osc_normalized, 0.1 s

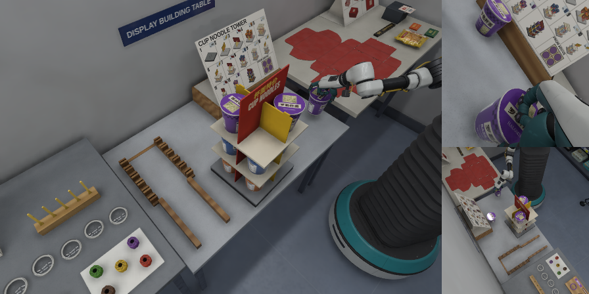R 395 -439 130, -13 -12 -98, 70 -71 0, 47, tips 14 11 125, 19 35 73, 4 112 125, -10 40 66, -21 39 59. Base. Camera 1049 348 975, -13 -58 -80, -98 22 0

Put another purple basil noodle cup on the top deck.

[-0.011, 0.004, 0.007, 0.000, 0.000, 0.000, 0.32, 0.000, 0.000, 0.000, 0.000, 0.000, 0.000, 0.000, 0.000, 0.000, 0.000, 0.000, 0.000, 0.000, 0.000, 0.000, 0.058, -0.048, 0.043]
